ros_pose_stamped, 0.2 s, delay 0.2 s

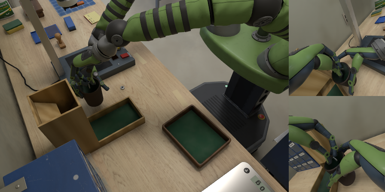R 822 -91 1007, 16 89 -42, 99 -13 11, 82, tips 15 -11 145, 23 85 144, 6 85 144. L 821 -100 1054, 12 -6 -99, -88 46 -14, 9, tips 15 -28 147, 24 -53 144, 5 -53 144. Camera 906 468 1656, -29 -53 -80, -85 53 -4
right_pose: {position: {x: 0.8217, y: -0.0911, z: 1.0065}, orientation: {x: -0.614, y: -0.579, z: -0.432, w: 0.318}}
right_gripper: {position: 0.0818}
right_thumb: {thumb_x: 0.0150, thumb_y: -0.0115, thumb_z: 0.1451}
right_index: {index_x: 0.0231, index_y: 0.0853, index_z: 0.1441}
right_middle: {middle_x: 0.0063, middle_y: 0.0853, middle_z: 0.1439}
left_pose: {position: {x: 0.8207, y: -0.1002, z: 1.0538}, orientation: {x: -0.516, y: 0.854, z: -0.059, w: 0.036}}
left_gripper: {position: 0.0094}
left_thumb: {thumb_x: 0.0146, thumb_y: -0.0284, thumb_z: 0.1467}
left_index: {index_x: 0.0236, index_y: -0.0530, index_z: 0.1444}
left_middle: {middle_x: 0.0054, middle_y: -0.0526, middle_z: 0.1438}

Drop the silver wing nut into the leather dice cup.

right_pose: {position: {x: 0.8216, y: -0.0911, z: 1.0068}, orientation: {x: -0.614, y: -0.579, z: -0.432, w: 0.318}}
right_gripper: {position: 0.0666}
right_thumb: {thumb_x: 0.0149, thumb_y: -0.0010, thumb_z: 0.1483}
right_index: {index_x: 0.0224, index_y: 0.0761, index_z: 0.1431}
right_middle: {middle_x: 0.0062, middle_y: 0.0801, middle_z: 0.1429}
left_pose: {position: {x: 0.8207, y: -0.1002, z: 1.0517}, orientation: {x: -0.516, y: 0.854, z: -0.060, w: 0.036}}
left_gripper: {position: 0.0244}
left_thumb: {thumb_x: 0.0145, thumb_y: -0.0210, thumb_z: 0.1467}
left_index: {index_x: 0.0235, index_y: -0.0604, index_z: 0.1441}
left_middle: {middle_x: 0.0054, middle_y: -0.0604, middle_z: 0.1437}
